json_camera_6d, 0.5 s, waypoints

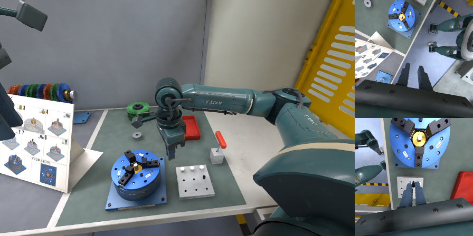R -22 112 509, 0 82 57, -37 -53 76, 9. L -248 11 234, 0 82 57, 37 53 -76, 22. Base. Head -37 34. Camera 521, 0 -82 -57
{"right": {"position": [-0.022, 0.112, 0.509], "rotation": [-0.928, 0.210, -0.307, -0.372, -0.526, 0.764], "gripper": 0.009}, "left": {"position": [-0.248, 0.011, 0.234], "rotation": [0.929, -0.208, 0.305, 0.369, 0.529, -0.764], "gripper": 0.022}, "base": [0.000, 0.000, 0.000], "head": [-0.648, 0.602]}

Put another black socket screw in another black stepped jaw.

{"right": {"position": [-0.082, 0.119, 0.516], "rotation": [-0.992, 0.063, -0.108, -0.124, -0.569, 0.813], "gripper": 0.000}, "left": {"position": [-0.248, 0.011, 0.235], "rotation": [0.929, -0.208, 0.305, 0.369, 0.529, -0.765], "gripper": 0.022}, "base": [0.000, 0.000, 0.000], "head": [-0.647, 0.602]}
